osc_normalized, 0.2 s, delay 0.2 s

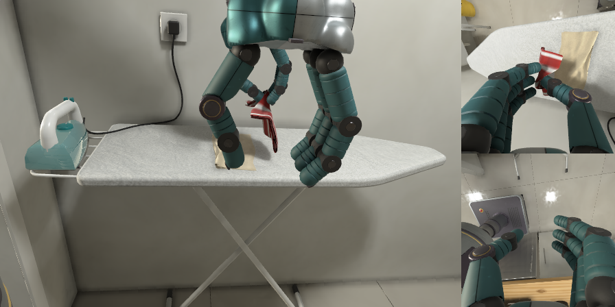R 503 182 1077, 1 0 -100, 99 -12 1, 75, tips 0 -53 232, 37 50 235, 0 50 235, -37 50 235. L 589 599 1063, 35 -3 -94, -93 7 -35, 12, tips 0 20 231, 37 -5 232, 0 -21 235, -37 -17 234. Camera 392 -201 1262, 12 89 -43, 99 -10 7

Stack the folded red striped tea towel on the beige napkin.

[0.000, 0.000, 0.000, 0.000, 0.000, 0.000, 0.26, 0.000, 0.000, 0.000, 0.000, 0.000, 0.000, 0.000, 0.000, 0.000, 0.000, 0.000, 0.000, -0.091, 0.006, -0.106, 0.000, 0.000, 0.000, 1.00, 0.000, 0.000, 0.000, 0.000, 0.000, 0.000, 0.000, 0.000, 0.000, 0.000, 0.000, 0.000]
